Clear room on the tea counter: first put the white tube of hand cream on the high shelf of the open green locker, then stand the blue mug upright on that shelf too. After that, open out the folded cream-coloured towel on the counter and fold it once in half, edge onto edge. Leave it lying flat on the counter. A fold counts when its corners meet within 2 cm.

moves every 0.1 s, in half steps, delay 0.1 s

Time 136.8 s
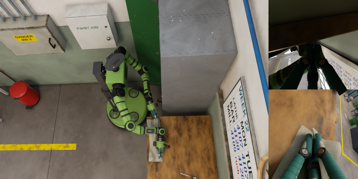C566 R491999315489538408478409465004e432992375 L489999402531528409588528539005e461999523

R460452498495514465500 L468458502511512471500
R453446500493516458500 L462452502513516466500
R450448500493518455500 L459452502513518463500
R450450500495518453500 L456452503513518463500
R450452500495520453500 L455454501513518463500
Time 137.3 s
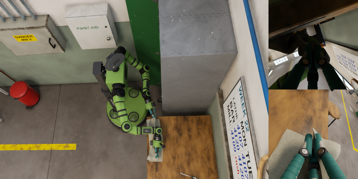C566 R484999315489537408456415471004e424986371 L483999402529529409594509533005e465999524

R449454501495520453500 L453456500515518461500
R449458501495520453500 L452458498515520461500
R449462501493520452500 L450462500513520460500
R449466501495518453500 L450466500512520461500
R446472501495518453500 L449474501512518461500
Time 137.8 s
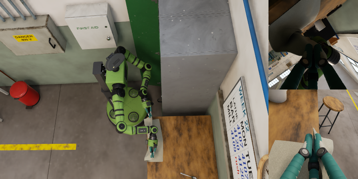C566 R475999315489537408429432481004e414977369 L474999402526530408596482521005e471999523

R446480501495518453500 L449480501510518460500e517458488
R445486500495520453500 L449486501510516460500
R445490500493520455500 L450490500509516462500
R443492501495520456500 L448492500509516462500
R441498502495518459500 L446496501508514466500
